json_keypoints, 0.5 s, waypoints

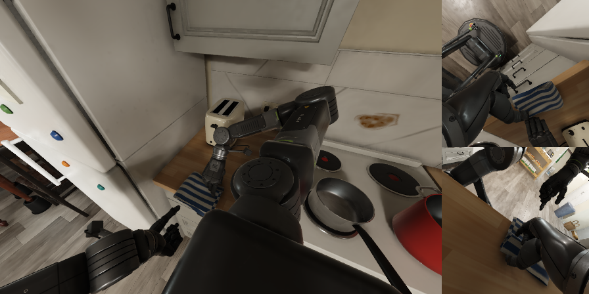R 181 -390 18, 0 0 -100, 0 100 0, 32, tips 15 16 124, 15 82 126, 6 43 74, -10 40 66, -22 39 59. L 237 -202 74, 1 -93 -37, 0 -37 93, 39, tips 15 -10 125, 15 -84 125, 6 -44 74, -10 -40 66, -21 -39 60. Camera 25 -80 559, 31 -68 -67, -91 -41 0
{"right": {"points": [180.7, -389.9, 138.3, 181.3, -415.4, 18.2, 181.2, -363.8, 18.4], "thumb": [15.2, 15.9, 124.5], "index": [14.8, 81.6, 125.5], "middle": [6.1, 43.4, 74.3], "ring": [-9.6, 40.5, 66.3], "little": [-21.6, 38.9, 59.2]}, "left": {"points": [235.8, -90.2, 118.8, 236.5, -212.6, 101.7, 236.6, -190.6, 46.8], "thumb": [15.2, -9.6, 124.6], "index": [15.4, -83.8, 125.2], "middle": [6.2, -43.6, 74.4], "ring": [-9.9, -40.3, 66.1], "little": [-21.5, -38.9, 59.7]}}

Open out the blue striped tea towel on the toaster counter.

{"right": {"points": [180.6, -367.6, 164.9, 180.7, -392.9, 45.0, 180.6, -343.0, 44.8], "thumb": [15.0, 15.7, 124.4], "index": [14.8, 78.2, 125.7], "middle": [6.1, 43.5, 74.6], "ring": [-9.6, 40.4, 66.3], "little": [-21.2, 39.1, 58.9]}, "left": {"points": [236.4, -90.3, 119.5, 236.2, -212.7, 101.5, 236.4, -190.0, 46.3], "thumb": [15.2, -9.4, 124.6], "middle": [6.0, -43.6, 74.3], "ring": [-9.8, -40.6, 66.1], "little": [-20.6, -38.8, 59.9]}}
